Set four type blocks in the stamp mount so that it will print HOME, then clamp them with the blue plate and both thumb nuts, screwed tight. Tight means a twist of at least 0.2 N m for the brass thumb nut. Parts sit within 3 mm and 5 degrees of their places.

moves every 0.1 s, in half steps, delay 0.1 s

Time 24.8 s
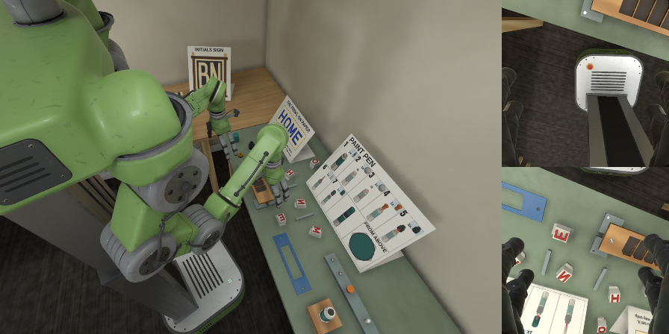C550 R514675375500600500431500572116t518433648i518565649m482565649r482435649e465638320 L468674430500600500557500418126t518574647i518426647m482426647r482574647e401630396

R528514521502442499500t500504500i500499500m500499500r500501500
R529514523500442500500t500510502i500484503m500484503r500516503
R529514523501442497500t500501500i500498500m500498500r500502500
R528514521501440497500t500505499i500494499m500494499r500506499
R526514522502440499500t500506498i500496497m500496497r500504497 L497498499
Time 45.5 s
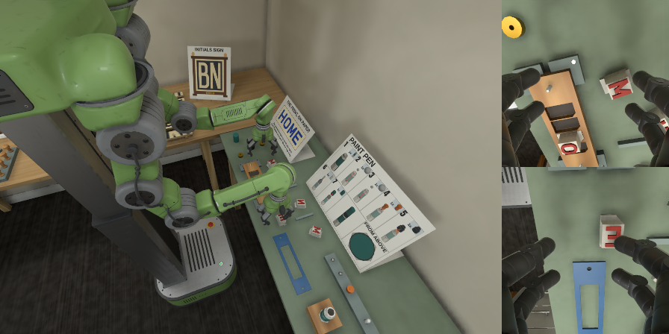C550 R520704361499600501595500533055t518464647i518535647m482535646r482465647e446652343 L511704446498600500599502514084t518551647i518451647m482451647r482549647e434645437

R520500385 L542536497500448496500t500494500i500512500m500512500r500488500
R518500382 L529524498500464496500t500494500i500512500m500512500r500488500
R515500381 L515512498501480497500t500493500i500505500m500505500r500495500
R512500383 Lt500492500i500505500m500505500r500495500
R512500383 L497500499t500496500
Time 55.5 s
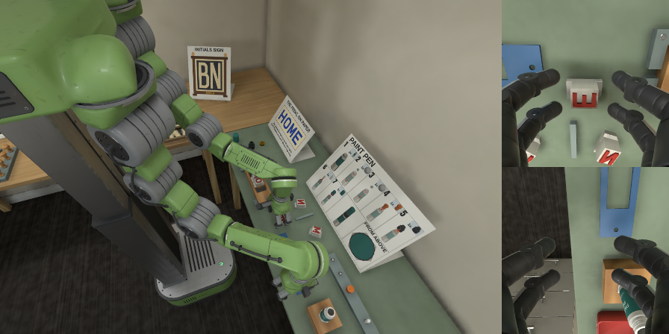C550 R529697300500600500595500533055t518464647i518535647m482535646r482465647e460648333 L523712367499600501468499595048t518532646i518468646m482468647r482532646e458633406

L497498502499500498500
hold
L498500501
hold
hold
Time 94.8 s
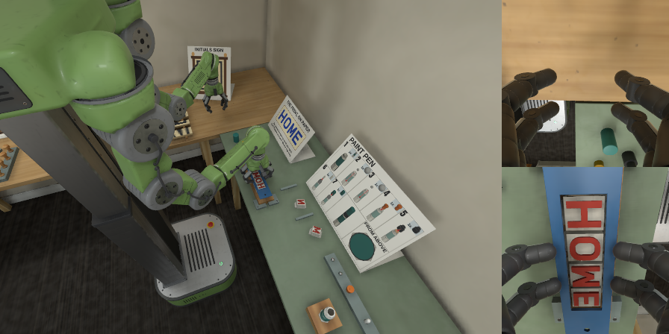C550 R504715416500600500406500467048t518468633i518531632m482531632r482468632e455648356 L450697521500600500594500533054t518535647i518465647m482465646r482536647e418643451

R499512498
R501512497
R501512497
R498510497
R499506498
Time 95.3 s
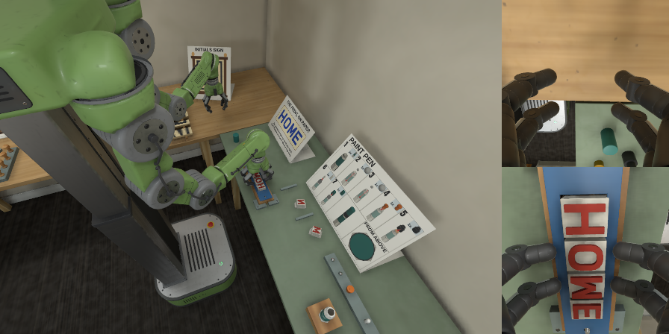C550 R504719416500600500406500467048t518468633i518531632m482531632r482468632e455648357 L450697521500600500594500533054t518535647i518465647m482465646r482536647e418643451

R499502498
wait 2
Rt500505498i500493498m500493498r500508498
Rt500500499i500499500m500499500r500501500
R499496498t500499501i500501502m500501502r500499502
R499494498i500500501m500500501r500500501
R499490498t500499503i500501502m500501502r500499502
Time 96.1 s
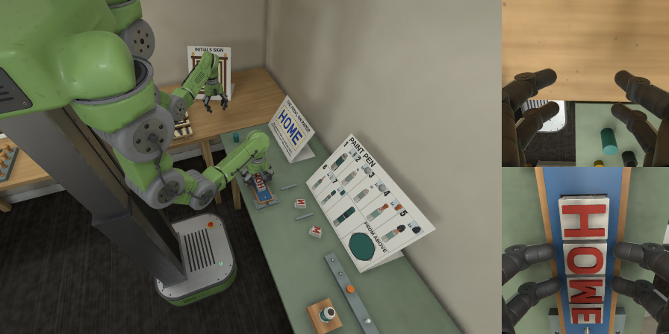C550 R504720416500600500406500467049t518467633i518532633m482532633r482468633e455649357 L450697521500600500594500533054t518535647i518465647m482465646r482536647e418643451

R498484497t500498502i500503503m500503503r500497503
R499474498t500494507i500507508m500507508r500493508
R499464498t500496503i500503502m500503502r500497502
R499454498t500496505i500505506m500505506r500495506
R499450498t500497503m500503503
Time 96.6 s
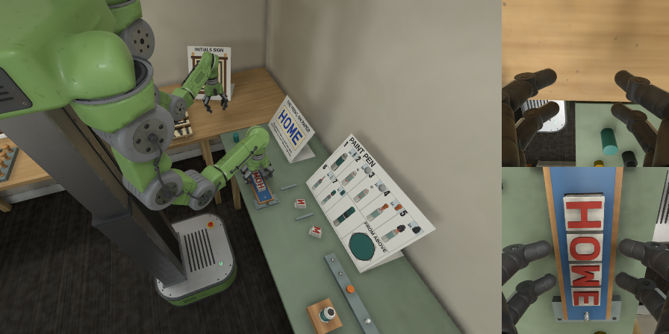C550 R504713416501600500406501467059t518462639i518537638m482537639r482463639e455648356 L450697521500600500594500533054t518535647i518465647m482465646r482536647e418643451

R499456498t500499503
R499466498r500499501
R498482497
Rt500499500
Rt500498500
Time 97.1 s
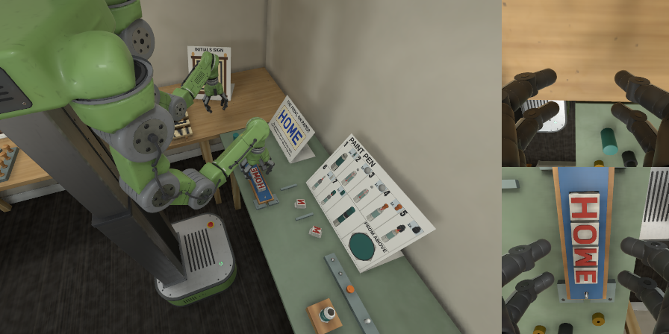C550 R504704416501600500406501467063t518461642i518540642m482540642r482459643e455646356 L450697521500600500594500533054t518535647i518465647m482465646r482536647e418643451

hold
Ri500501500
Rt500495502i500505502m500505502r500495502
Rt500484505i500516505m500516505r500485505
Rt500474505i500526505m500526505r500474505
Rt500474502i500526502m500526503r500474502
Rt500483500i500519500m500519500r500481500
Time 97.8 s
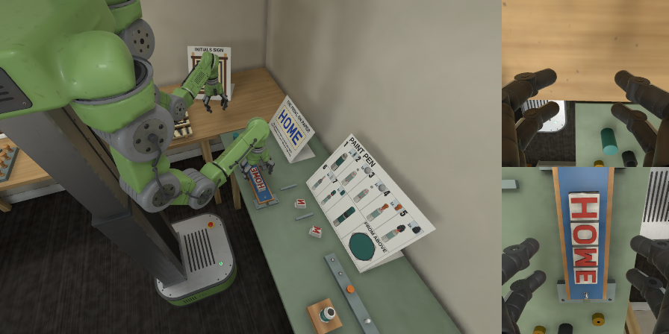C550 R504705416500600500406500467096t519444647i518555647m482555647r482445647e455646356 L450697521500600500594500533054t518535647i518465647m482465646r482536647e418643451

Rt500492499i500509499m500509499r500491499
Rt500497499
hold
R499498498t500502500i500498500m500498500r500502500
R498494504500496500500
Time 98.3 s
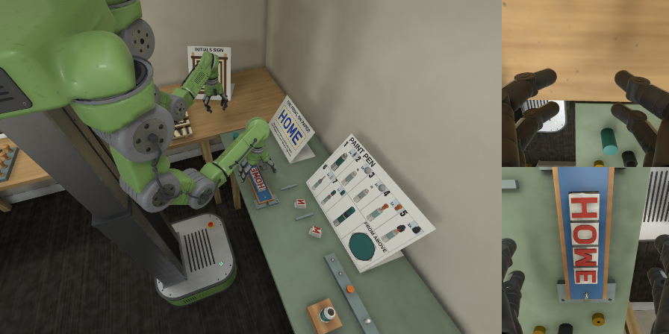C550 R504705416500600500406500467126t519426647i518574647m482574647r482426647e455646356 L450697521500600500594500533054t518535647i518465647m482465646r482536647e418643451

R493488511500490500500t500504500i500498500m500497500r500502500
R487478521500484500500t500505500i500496500m500495500r500504500
R483472530500478500500t500506500i500493500m500493500r500507500
R481476536501474502500t500510500i500489500m500489500r500511500
R480482537501472502500t500510500i500489500m500489500r500510500
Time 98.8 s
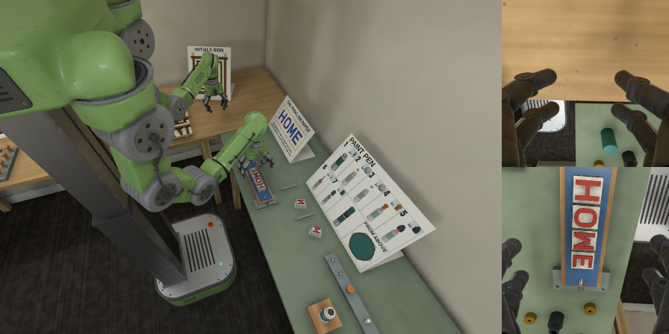C550 R501700421500600500410500456120t519432647i518568647m482567647r482432647e456645359 L450697521500600500594500533054t518535647i518465647m482465646r482536647e418643451

R480490537500472500500t500508500i500490500m500489500r500510500
R480496537500472500500t500505500i500490500m500489500r500510500
R480498537500472500500t500505500i500489500m500489500r500510500
R480500537502472499500t500506500i500489500m500489500r500510500
R477504541503470501500t500507500i500489500m500489500r500510500
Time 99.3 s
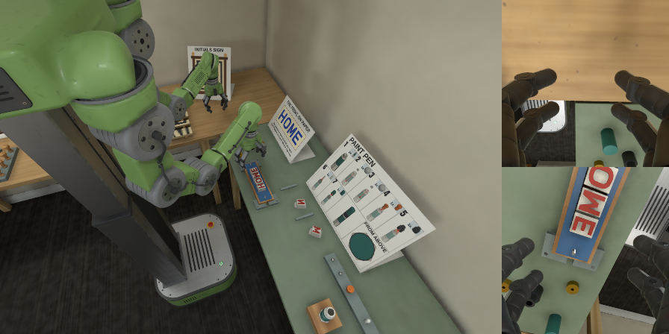C550 R496698432500600499425500434091t519445647i518552647m482551647r482448647e457642366 L450697521500600500594500533054t518535647i518465647m482465646r482536647e418643451

R475510544501466502500t500508500i500489500m500489500r500511500
R471530553500460500500t500508500i500489500m500488500r500511500
R467550563502454499500t500508500i500488500m500488500r500511500
R463562569503450501500t500508500i500488500m500488500r500512500
R463566569503450501500t500509500i500487500m500487500r500512500
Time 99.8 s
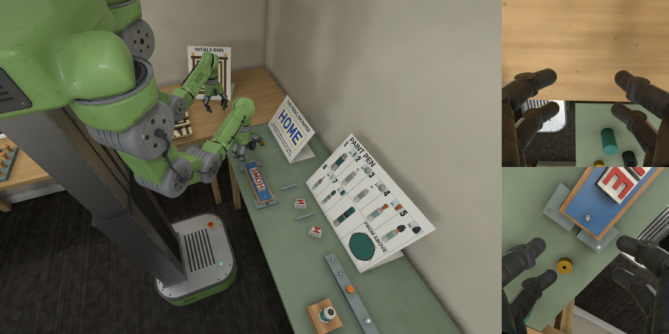C550 R489705446500600499452499412064t519456647i518536647m482534647r482463647e458640376 L450697521500600500594500533054t518535647i518465647m482465646r482536647e418643451

R472552552503460501500t500512499i500489499m500494499r500513499
R481532531504474500500t500512499i500494499m500494499r500506499
R489514513504488500500t500512500i500496500m500497500r500506500
Rt500502500i500495499m500495499r500505499
Rt500509497i500482494m500482494r500519494
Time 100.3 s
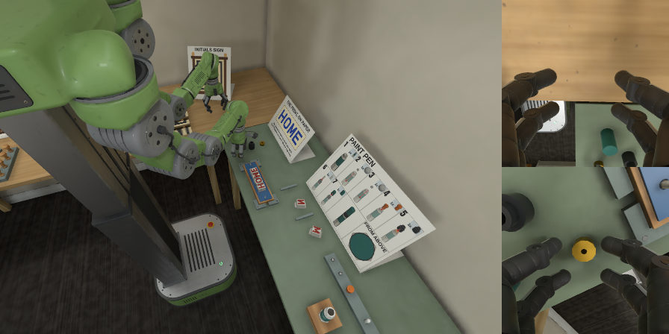C550 R482717459499600499482499402034t519473646i518523646m482522646r482477647e459637387 L450697521500600500594500533054t518535647i518465647m482465646r482536647e418643451

Rt500503500i500499500m500499500r500501500
R500500500t500507498i500494498m500494498r500506498
R503502501t500498502i500509503m500509503r500491503
R503506498501500497500t500500501
R503514498
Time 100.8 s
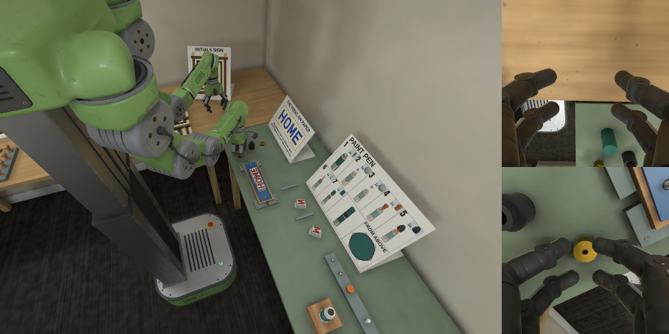C550 R483718459499600500482500402019t519479645i518515645m482515644r482485645e459637388 L450697521500600500594500533054t518535647i518465647m482465646r482536647e418643451

R502520496
R502518496t500501500
R501512497
hold
hold
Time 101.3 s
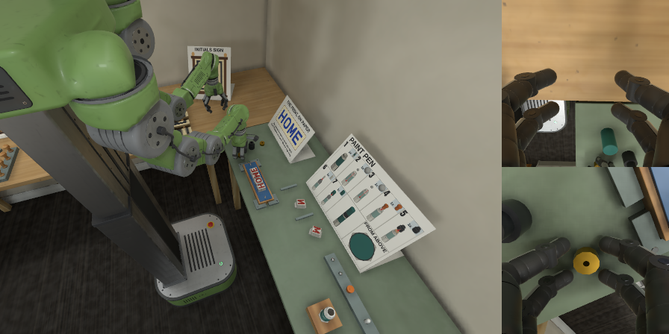C550 R484722459500600500482500402026t519479646i518521646m482521646r482479647e459637389 L450697521500600500594500533054t518535647i518465647m482465646r482536647e418643451

R499500498t500502500i500498500m500498500r500503500
Rt500505500i500495500m500496500r500505500
Rr500505500
Rt500505500i500495500m500496500r500505500
Rt500505500i500495500m500496500r500505500
Rt500505500i500495500m500496500r500505500
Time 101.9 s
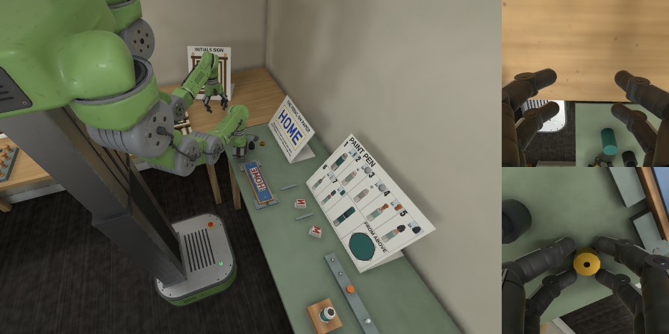C550 R484722459500600500482500402016t519484646i518516646m482517646r482484647e459637389 L450697521500600500594500533054t518535647i518465647m482465646r482536647e418643451

Rt500505500i500495500m500496500r500505500
Rt500505500i500495500m500496500r500505500
Rt500505500i500495500m500495500r500505500
Rt500505500i500495500m500495500r500505500
Rt500504500i500495500m500495500r500505500
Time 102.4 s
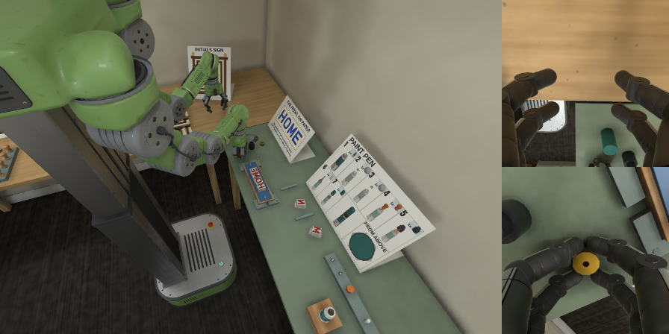C550 R484722459500600500482500402002t519492646i518509647m482512647r482490647e459637389 L450697521500600500594500533054t518535647i518465647m482465646r482536647e418643451

Ri500496500m500495500r500505500
Rm500495500
Rt500505498i500493497m500494497r500506497
Rt500510496i500487494m500488494r500512494
Rt500513494i500482491m500484492r500517491
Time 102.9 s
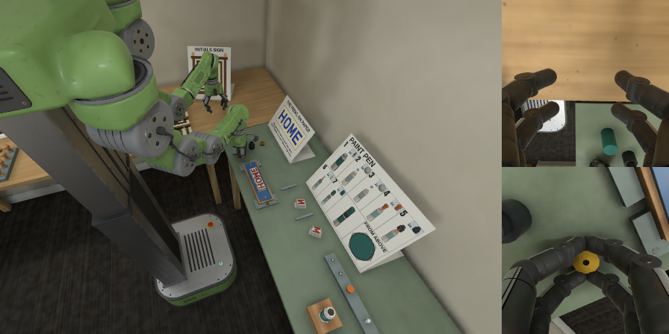C550 R484722459500600500482500402000t519494647i518507647m482507647r482494647e459637389 L450697521500600500594500533054t518535647i518465647m482465646r482536647e418643451

Ri500485493m500486493r500515493
Rt499508496i500487494m500489495r500511495
Rt499507496i500488494m500490495
Rt499504498i500492497m500495498r500506497
Ri500492496m500494497r500507496
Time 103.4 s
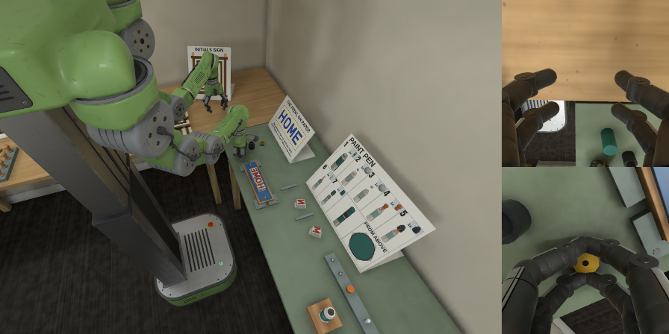C550 R484722459500600500482500402000t519498646i518504646m482504645r482497646e459637389 L450697521500600500594500533054t518535647i518465647m482465646r482536647e418643451

Rt499506497i500491496m500493497r500508496 L501498497i500501500r500499500
R499492498t499506498i500492496r500507497 L512498489500492500500
R499484498t499507497i500490495m500492496r500509496 L528498477500480500500t500497500i500503500m500502500r500497500
R499468498t499506497i500491496m500493497r500508496 L552498459500466500500t500497499i500504499m500504499r500496499
R500452496t499504498i500493497m500495498r500506497 L574498444502454499500t500493498i500510498m500510498r500491498
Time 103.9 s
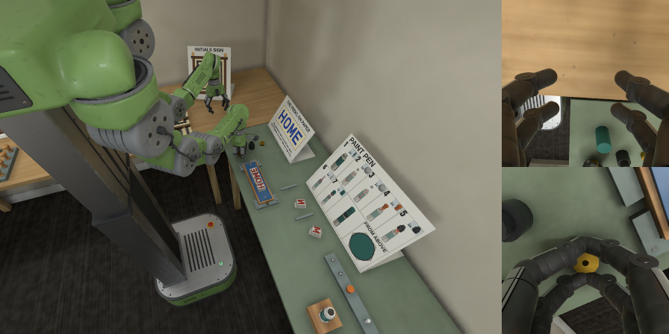C550 R484721459500600500482500402000t519498646i518504646m482504645r482497646e459637388 L454697519500600500592500539053t518535647i518466647m482465646r482535647e418643451

R504436486500496500500t499505497i500491496m500493497r500507496 L587498435502446499500t500497500i500503500m500504500r500496500
R509430474500488500500t499507497i500490495m500491496r500509496 L592498432499442498500t500497500i500504500m500503500r500497500
R520446450500472500500i500489495 L593498433499440498500t500500501i500500501m500499501r500500501
R531468425497458499500t499508496i500488494m500490495r500511495 L593498433499440498500t500499500i500502500m500501500r500499500
R540488404497450499500t499505497i500492496m500494497r500508496 L592498432499442498500t500496499i500507499m500507499r500493499
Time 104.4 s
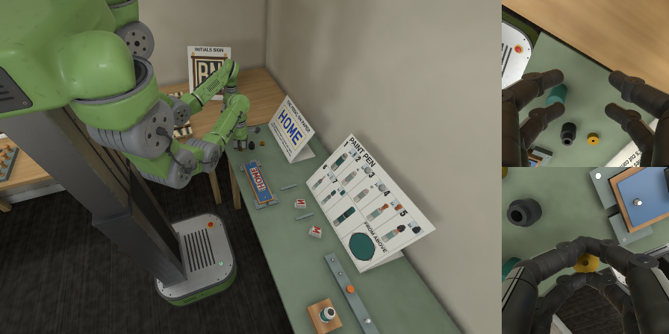C550 R486706453500600501492501400000t519497646i518503646m482504645r482497646e458638380 L477697502499600501562500579041t518529646i518472646m482471646r482529646e423645448

R544496395498444501500i500493497r500507497 L592498432499440498500t500496500i500504500m500504500r500496500
R545500392498440501500t499507496i500489495m500491496r500510495 L593498433499440498500t500496501i500504501m500503501r500497501
R545500392497440499500t499509496i500487494m500488495r500512494 L590502435499444498500t500497501i500503501m500502501r500497501
R545502392497440499500 L577518445501452497500t500496501m500503501r500496501
R545502392497440499500t499508496i500488494m500489495r500511494 L557540459501462497500t500497499i500505499m500504499r500496499
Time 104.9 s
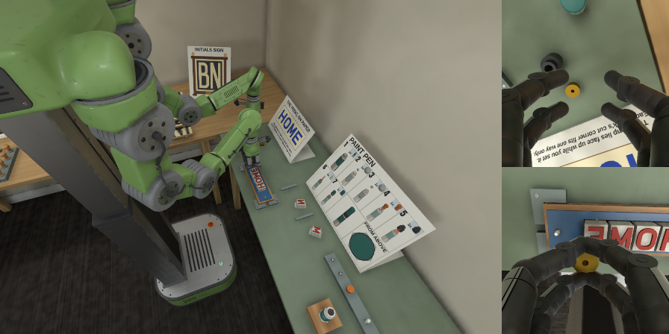C550 R498704426500600501543501410000t519497646i518503646m482504646r482498646e456642361 L502697485499600500511500599032t518525647i518477647m482475646r482524646e435645448

R545500392499440498500t499505498i500493497m500494497r500507497 L532566475498478497500t500493498i500510497m500510497r500491497
R543502393499442498500e481490458 L513582490498490497500t500498500i500502500m500501500r500498500e504508500
R536514409497452499500t499506497i500491495m500492496r500508496 L501570497t500500501i500497501r500501501e503510501
R528528431497462499500t499504498i500493497m500495498r500506498 L498546501
R516534459497476499500 L498522501
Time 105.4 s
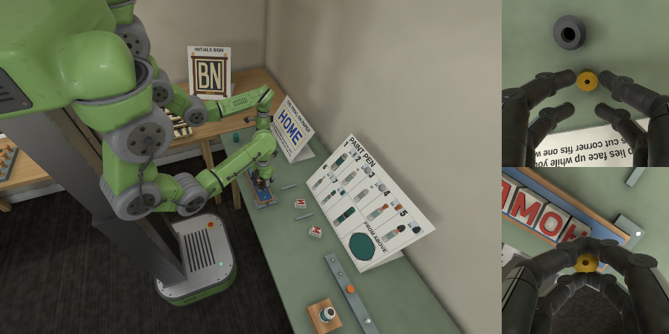C550 R509705399500600501582501443000t519497646i518503646m482504646r482498646e451642348 L511714478499600500492500600021t518520646i518482646m482481646r482519646e441646448

R507530480499490498500t499507497i500491496m500492496r500509496 L498506501t500501500
R501518493499496498500t499505498i500493497m500494497r500506497
Rt499504498i500495497m500495497r500504497
Rt499503498m500496498r500503498
Rt499504498i500494497m500495498r500505498
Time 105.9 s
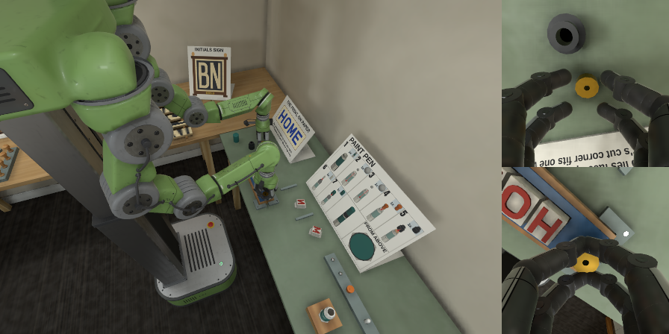C550 R512712393500600500588500453000t519497646i518503646m482504646r482498646e450643347 L511717479500600500492500600026t518521647i518479647m482479646r482521647e440647448

Rt499507497i500490495m500491496r500509496
Rt499508496i500489495m500490495r500510495 L500504500
Rt499506497i500491496m500492496r500507496 L500510500
Ri500492496 L500516500
Rt499507497i500489495m500490496r500509496 L500520500
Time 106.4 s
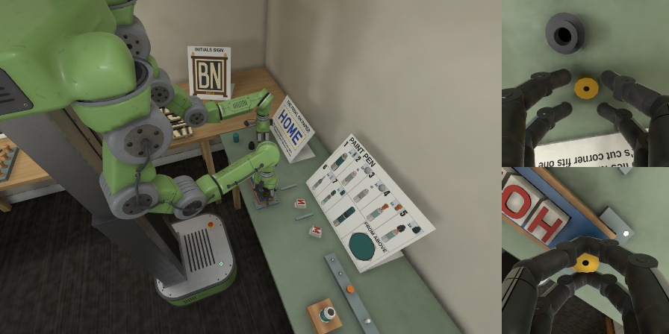C550 R512712393500600500588500453000t519497646i518503646m482504645r482498646e450643347 L511718479500600500492500600026t518521647i518479647m482479646r482521647e441647448

Ri500490495m500491496r500509496 L501516502
Rt499506497i500491496m500492497r500508496 L500510500
Rt499504498i500494497m500495498r500505497
Ri500495498m500496498r500504498 L497500499
Ri500494497m500495498r500506498 Lt500497500i500503500m500502500r500497500
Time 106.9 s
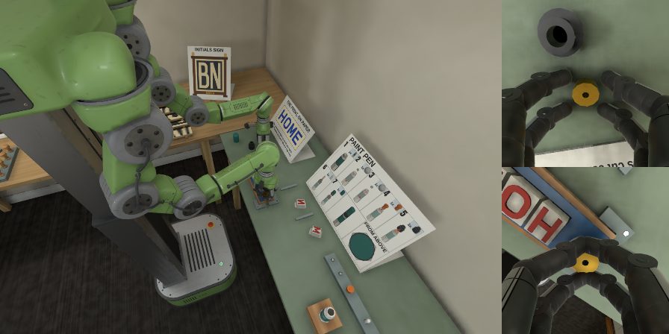C550 R512712393500600500588500453000t519497646i518503646m482504646r482498646e450643347 L512722479500600500492500600026t518521647i518479647m482479646r482521647e442646448

Rt499505498i500493497m500494497r500506497 Lt500495500i500505500m500504500r500495500
Lt500495500
Ri500494497m500495497r500505497 Lt500495500i500505500m500504500r500495500
Rm500495498 Lt500495500i500505500m500504500r500495500
Ri500493497r500506498 Lt500495500i500505500m500504500r500495500
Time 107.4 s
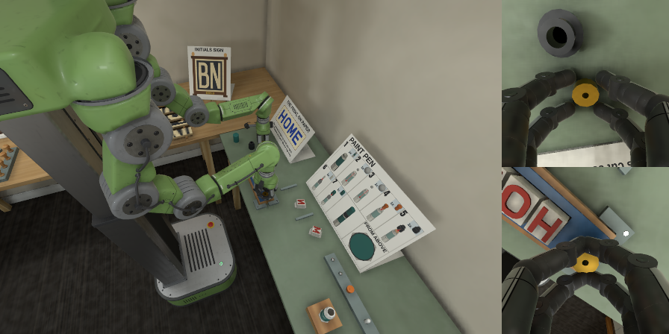C550 R512712393500600500588500453000t519497646i518503646m482504645r482498645e450643347 L511722479500600500492500600017t518516647i518483647m482483646r482516647e441646448

Ri500492496m500493497r500507497 Lt500495500i500505500m500504500r500495500
Ri500493497m500494498 Lt500495500i500505500m500504500r500495500
Rt499504498i500494497m500495498r500505498 Lt500495500i500505500m500504500r500495500
Lt500494500i500505500m500505500r500495500
Li500505500m500505500r500495500
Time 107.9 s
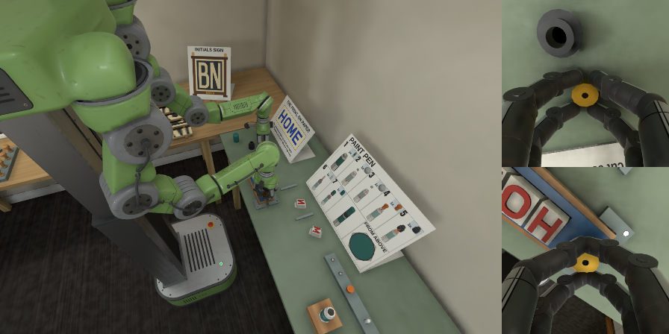C550 R512712393500600500588500453000t519497646i518503646m482504646r482498646e450643347 L511722479500600500492500600003t518509647i518490647m482488646r482509647e442646448

Ri500493497m500494497r500506497 Li500505500m500505500
Rt499505498 L499496498m500505500
Rr500507497 L499488498t500495498i500506498m500505498r500494498
Ri500492497m500493497 L498472497500496500500t500492496i500511495m500509496r500489495
Rt499504498i500494497m500495498r500505498 L497454490500488500500t500490495i500514493m500512494r500486493
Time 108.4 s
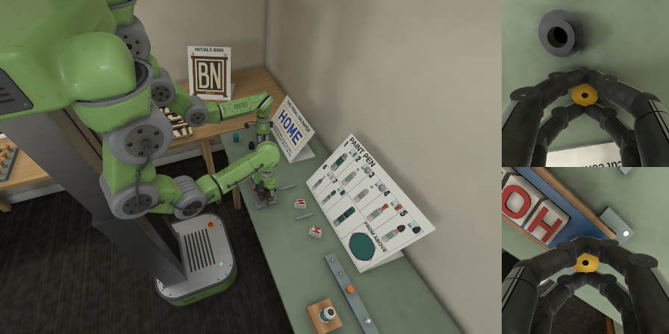C550 R512712393500600500588500453000t519497647i518503646m482504646r482498646e450643347 L511721479500600500492500600000t518506648i518493648m482492647r482506648e441646448

Rt499502499i500497499m500498499r500502499 L494432478500470500500t500489495i500515493m500513494r500485493
L488420463500450500500t500488495i500516492m500515493r500484492
Rm500497499 L486424451500432500500t499492496i500512494m500511494r500489494
Ri500496498r500503498 L485436442498420501500t499495497i500509495m500507496r500493496
L483458438498412501500i500508496m500507497r500493497
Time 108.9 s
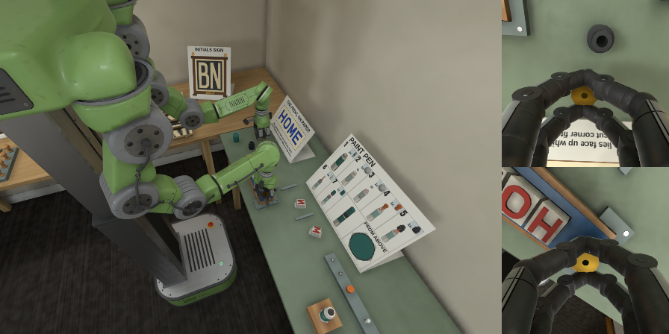C550 R512712393500600500588500453000t519497647i518503646m482504646r482498646e450643347 L509704472501600501458500591000t519502646i518496646m482495646r482501645e437647445

L481480435498408501500t499491495i500513493m500512494r500488494
Rt500503498i500495498m500496498r500504498 L477494435498406501500m500513494
L473500437498406501500
Rt499504498m500495498r500505498 L470510439498408501500
Rt499506497i500492496m500493496r500508496 L468522440500408500500
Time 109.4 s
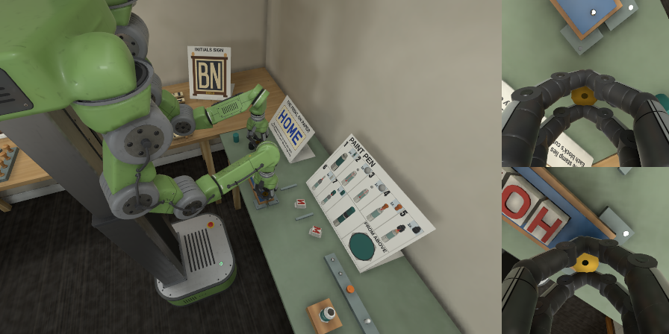C550 R512712393500600500588500453000t519497646i518503646m482504646r482498646e450643347 L504698455500600500404500527000t519503646i518496646m482496645r482501645e429650439

Rm500492496 L469540442500412500500i500514494
L471556450497420499500
Rt499507497i500490495m500490496r500509496 L477550463497440499500i500514493
Rt499508496i500489494m500489495r500510495 L484536477499462498500m500512494
Rt499507497i500490495m500490496 L493518488500480500500t499491496i500513493
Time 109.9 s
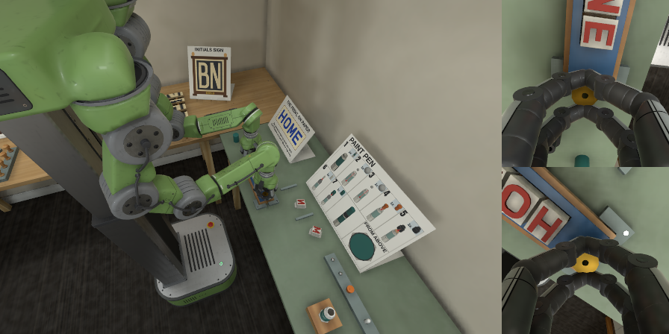C550 R512712393500600500588500453000t519497646i518503646m482504646r482498646e450643347 L497709440500600500411500455000t519503646i518497646m482496645r482502646e420653435

Rt499505498i500493497m500494497r500506497
Ri500492497m500493497r500508497
Rt499504498i500494498m500495498r500505498 Lt499494497i500510495m500509496r500491496
Ri500495498m500496498r500504498 L497500499499500498500t499495498i500507497m500506497r500494497
R500500500500490500500t499503498i500496498m500497498r500503498 L498502501499496498500i500508497m500507497r500493497
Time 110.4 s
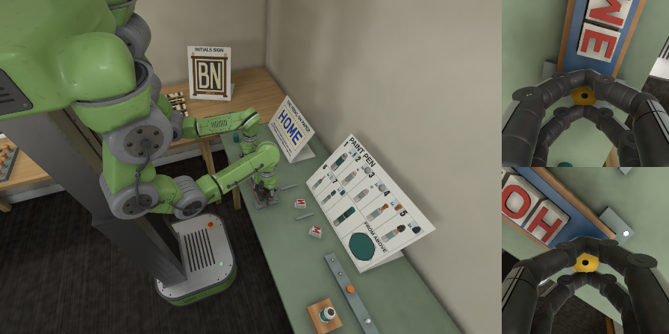C550 R512712393500600500588500453000t519496647i518503646m482504646r482498646e450643347 L496712439500600500415500447000t519503646i518497646m482495646r482501646e419654435

R500502500500478500500i500495498m500496498r500504498 L499506503499492498500i500508496
R500502500500468500500t499505498i500493497m500494498r500506498 L498510501499492498500i500507497m500506498r500494498
R500504500500462500500t499506498i500491496m500492497r500508497 L498514501500494500500t499497499i500504498m500504499r500497499
R498510501500472500500i500492496m500493497r500507497 L498512501r500497498
R498514501500486500500t499503498i500496498m500496498r500503498 L499508498t499498499m500502499r500498499
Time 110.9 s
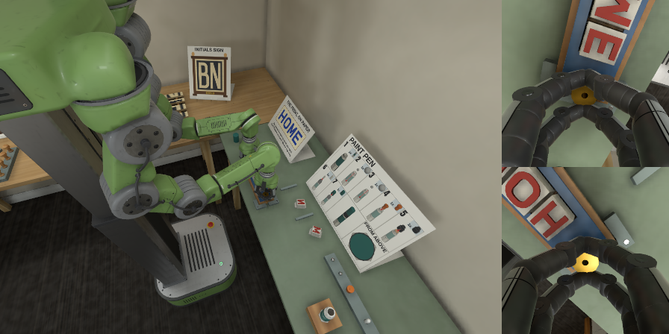C550 R512713393500600500596500474000t519496647i518503646m482504646r482498646e451643347 L496714439500600499418500442000t519503646i518496646m482495646r482501646e419654435

R497512499499494498500t499502499i500498499m500498499r500501499 L497504499t499498499i500503499r500498499
R499510498t499504498i500495498m500495498r500504498 L497504499t499497498i500505498m500503498r500497498
R499506498t499507497i500491496m500491496r500508496 Lt499496497i500507497m500506497r500494497
Rt499507497i500492496m500492496 Lt499494497i500508496m500507497r500493496
Lt499491496i500512494m500511495r500488495
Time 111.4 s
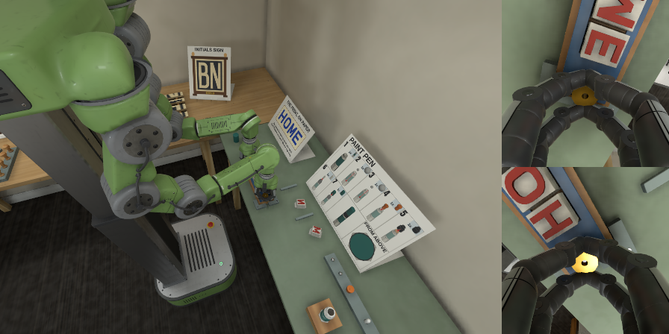C550 R512715393501600500598499481000t519496647i518503646m482504646r482497646e451643347 L496715439501600500418500442000t519503646i518497646m482496645r482502645e419654435

Rm500493497 Lt500490496i500514493m500513494r500487494
R499502498500508500500t499509496i500489495m500489495r500511495 L497502499500508500500t499489494i500516492m500515492r500485492
R499500498500550500500t499515492i500481489m500481490r500519489 L497500499502550499500t499487493i500518490m500518491r500483490
R499498498500594500500t499517490i500478487m500478487r500522487 L498500501502594499500t499485491i500522487m500521488r500479487
R499498498500616500500t499516491i500480489m500480489r500520489 L498500501500616500500t499482490i500526484m500525485r500474484
R499498498502620499500t499517491i500478488m500478488r500521488 L498498501500620500500t499480488i500529481m500528482r500471481
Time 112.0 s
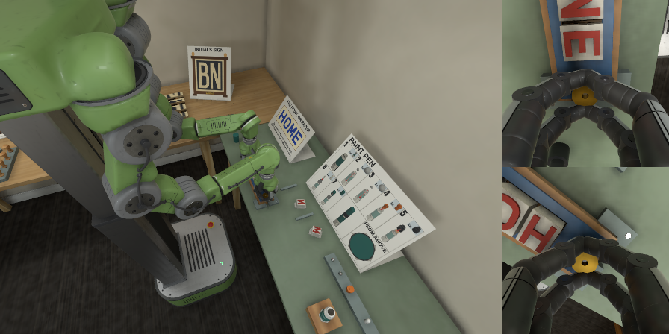C550 R512715393500600500579500438000t519495647i518502646m482504646r482498645e451644347 L496715439501600500401501485000t519502646i518497646m482496645r482503646e419654435

R499498498502620499500t499529481i500465474m500464474r500535474 L497498499502620499500t499479487i500531479m500529481r500469479
R499498498500618500500m500464473 L497500499502618499500t499482489i500528482m500525484r500473482
R499498498500618500500 L497500499503618501500i500528483m500524485r500473483
R500498500500618500500 L498498501503618501500t499482489i500529482m500525484r500472482
R499498498500620500500 L498500501500620500500t499481488i500531479m500527482r500470480
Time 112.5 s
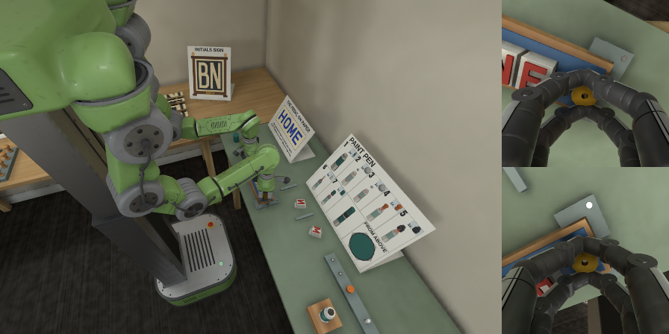C550 R512715393500600500478500402000t519495647i518503646m482505646r482499645e450646347 L496715439501600500444500583000t519501645i518495647m482497645r482503646e418653435

R499498498500620500500 L498500501500620500500t499475484i500538472m500533476r500463472
R499500498500618500500 L498500501502618499500
R499500498500618500500t499518490i500478488m500478487r500519489 L497500499502618499500
R499498498500618500500t500530481i500464474m500463473r500533475 L497500499502618499500
R499498498500620500500i500464473 L497500499502620499500i500540471
